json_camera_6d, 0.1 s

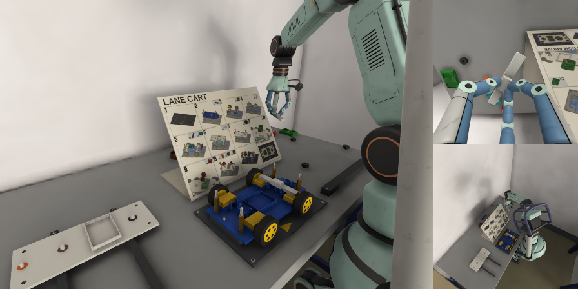R 245 -129 881, 0 93 37, -99 5 -12, 9, tips 0 -17 145, 5 9 142, -5 9 142. Base. Camera 360, 0 -93 -37
{"arm": {"position": [0.245, -0.129, 0.881], "rotation": [0.128, 0.370, -0.920, -0.992, 0.046, -0.120], "gripper": 0.009, "thumb": [0.000, -0.017, 0.145], "index": [0.005, 0.009, 0.142], "middle": [-0.005, 0.009, 0.142]}, "base": [0.000, 0.000, 0.000]}

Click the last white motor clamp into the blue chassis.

{"arm": {"position": [0.235, -0.108, 0.823], "rotation": [-0.174, 0.362, -0.916, -0.985, -0.058, 0.164], "gripper": 0.032, "thumb": [0.000, 0.018, 0.121], "index": [-0.023, -0.014, 0.111], "middle": [0.025, -0.014, 0.110]}, "base": [0.000, 0.000, 0.000]}
